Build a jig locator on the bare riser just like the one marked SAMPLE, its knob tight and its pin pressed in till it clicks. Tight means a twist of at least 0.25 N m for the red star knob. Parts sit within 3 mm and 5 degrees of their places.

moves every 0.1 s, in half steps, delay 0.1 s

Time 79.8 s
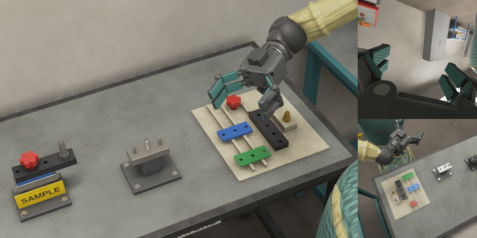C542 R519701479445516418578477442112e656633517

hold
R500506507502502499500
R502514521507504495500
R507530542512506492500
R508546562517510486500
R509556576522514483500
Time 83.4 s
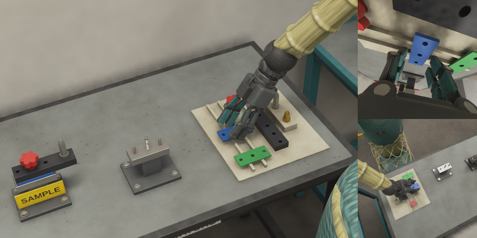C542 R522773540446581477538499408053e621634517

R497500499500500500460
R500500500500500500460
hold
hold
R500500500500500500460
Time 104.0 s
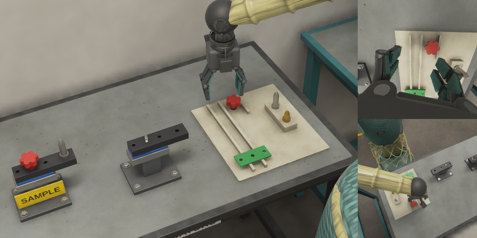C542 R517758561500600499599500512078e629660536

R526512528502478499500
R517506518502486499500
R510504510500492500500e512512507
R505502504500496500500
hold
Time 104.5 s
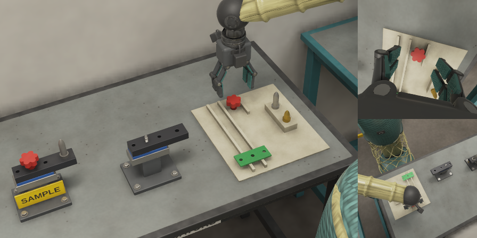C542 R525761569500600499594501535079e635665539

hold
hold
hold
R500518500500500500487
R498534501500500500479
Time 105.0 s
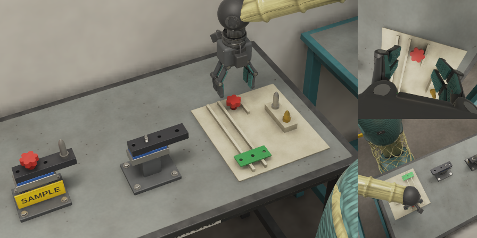C542 R525761569500600499594500535079e635665539

R497544499e492522510
R499544498500500500489e495524511
R501538497
R500528500
R499516498
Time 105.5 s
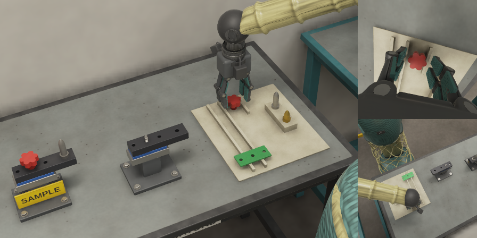C542 R525772570500600499594500535057e633670541

hold
hold
R500498500500500500460
R500498500500500500460
R500500500500500500460
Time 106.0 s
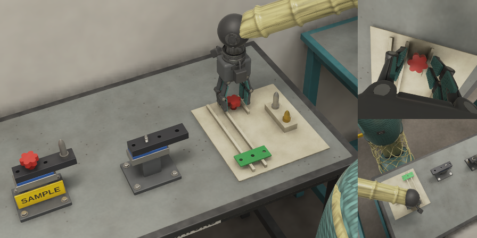C542 R525774569500600499594500535054e633670542

R500500500500500500462
hold
hold
R493478493500496500500
R483456482500488500500e497484492
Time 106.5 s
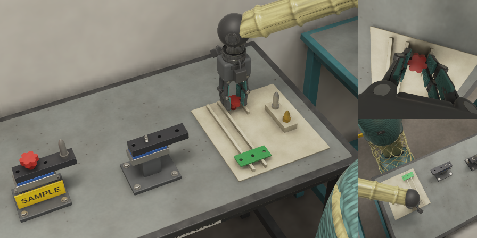C542 R525774570500600499594500535037e633670542

R470450470500478500500e490484492
R457456459500470500500e478486493
R452460455500466500500e471488493
R452464455500464500500e471492493
R454466454500464500500e468494493
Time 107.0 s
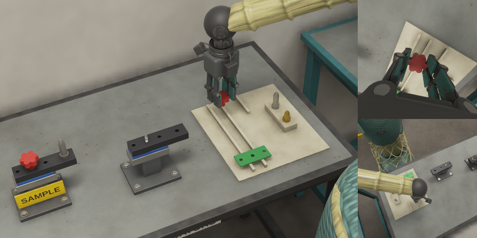C542 R515761559500600499581500558037e628666539

R454468454500466500500e468496493
R452468455500466500500e467496494
R452470455500464500500e467496494
R452470455500464500500e466498492
R454472454500466500500
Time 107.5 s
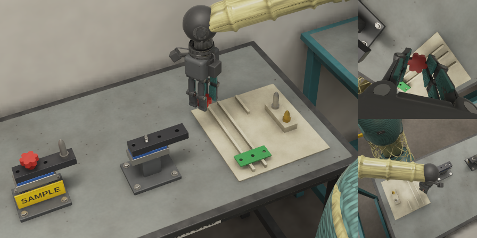C542 R502752546500600500557500582037e619664537

R454470454498466501500
R453468452498464501500
R454470454500466500500e463500491
R452470455500466500500e460504491
R452472455500464500500e460502488
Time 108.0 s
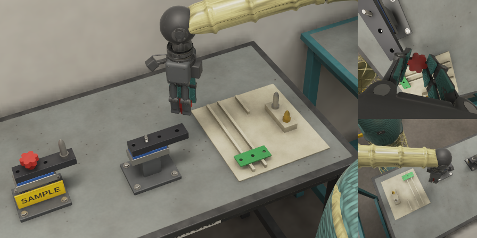C542 R491745535500600499530501596037e609664534

R454472454500466500500e459500487
R454470454500466500500e459500487
R454474454500464500500e458502485
R452478455500464500500e455504484
R454482454500466500500e455506484
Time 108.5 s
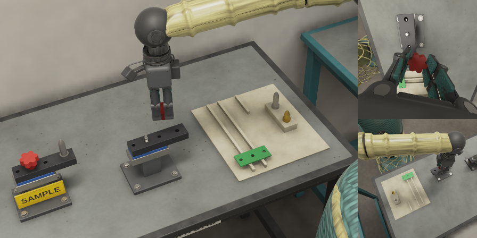C542 R477736521501600499492501600037e597664530

R456494457500468500500
R461506461501472502500
R474522476499482503500
R488532489498484501500
R498524497500452500500e496534515
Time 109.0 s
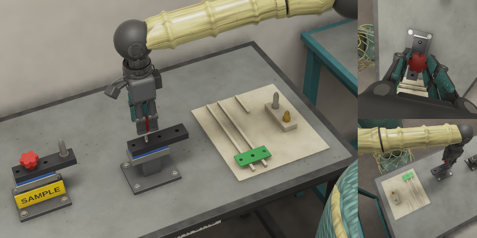C542 R467738511500600499467501595037e586666526

R499508498500416500500e501540519
R500500500500402500500e502538518
R502500499500400500500
R502500499500398500500e500534514
R500500500500398500500
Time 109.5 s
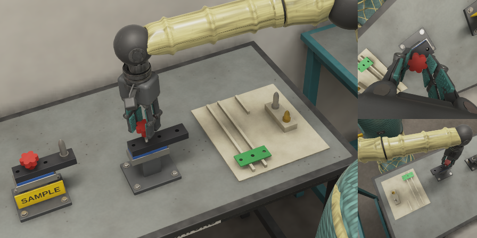C542 R467740511500600499413501549037e586675530

R500500500500398500500e501532512
R499500498500398500500e501534512
R500500500500398500500e500530510
R500500500500398500500e498528508
R500500500500398500500
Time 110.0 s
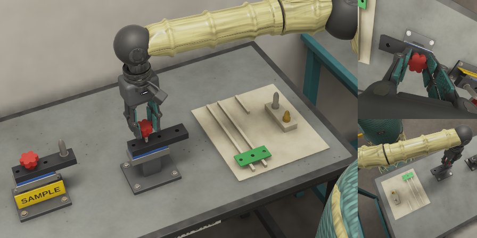C542 R467740511500600499416500446037e585685534

R499500498500398500500e499524506
R499498498500418500500
R500500500500460500500
R500500500500490500500
hold
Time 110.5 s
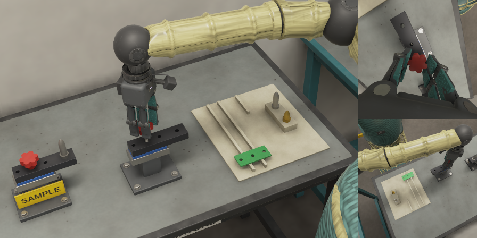C542 R467740511500600499468500405037e585689535

R500500500500500500500
hold
R500500500
R501504502
R501508502
R500512500e501516504
R500516500e501516504
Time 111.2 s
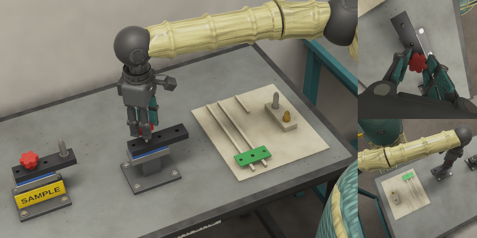C542 R467741511500600499468500405037e585690535

R500518500
R499514498
hold
R499502498
hold
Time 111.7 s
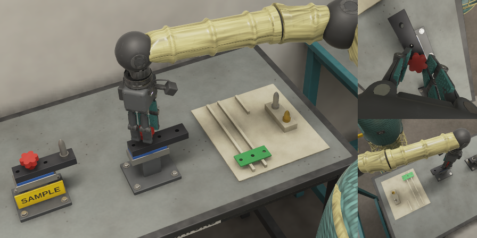C542 R467744511500600499468500405037e585692536

hold
R499502498500542500500e502494499
R499502498500584500500
R499502498500598500500e501478494
R499502498500600500500e501482494
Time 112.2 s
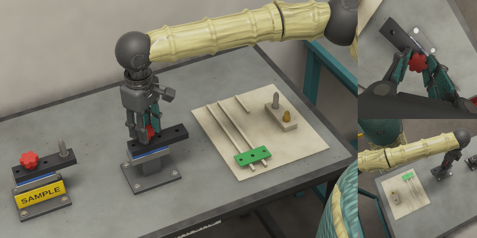C542 R467744511500600499440500420037e585690535

R499502498500600500500e501480494
R499502498500600500500
R499502498500600500500e499472491
R499502498500600500500
R499502498500602500500e500472490
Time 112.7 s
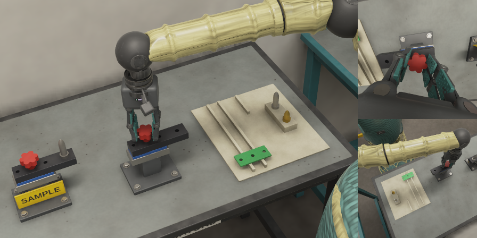C542 R467745511500600499400500503037e586683533

R499502498500602500500
R500502500500604500500e498468487
R500502500500606500500e495470486
R500502500500604500500
R500502500500604500500e495464482
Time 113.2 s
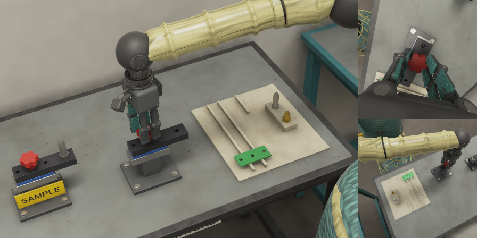C542 R467745511500600499448500586037e586674530

R500502500499604498500
R500500500500604500500e494462477
R500500500500606500500
R500500500499606498500e492462474
R500500500500604500500
